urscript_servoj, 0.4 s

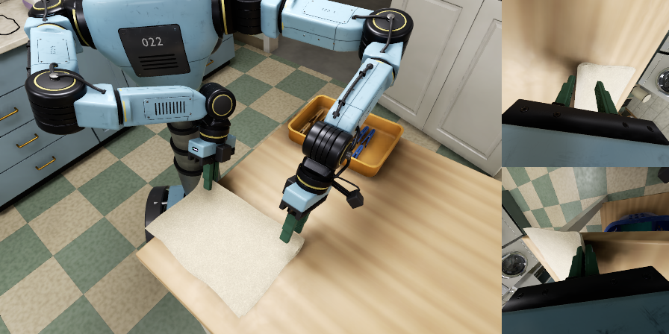R joints 90 -13 -106 97 -109 94 -115, 339 99 887, 39 -20 -90, -64 64 -42, 3. L joints 88 62 -100 102 90 -54 -96, 499 277 907, 30 -31 -90, 64 -64 43, 38. Torso joints 263. Camera 831 200 1511, -65 0 -76, 7 100 -5
servoj([1.5760, -0.2272, -1.8467, 1.6928, -1.9069, 1.6369, -2.0078]) # right
rq_move(247) # right
servoj([1.5431, 1.0807, -1.7413, 1.7852, 1.5663, -0.9442, -1.6683]) # left
rq_move(167) # left
set_torso([0.263])

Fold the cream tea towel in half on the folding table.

rq_move(240) # right
servoj([1.5537, 1.1491, -1.6569, 1.8553, 1.8621, -1.0796, -1.7971]) # left
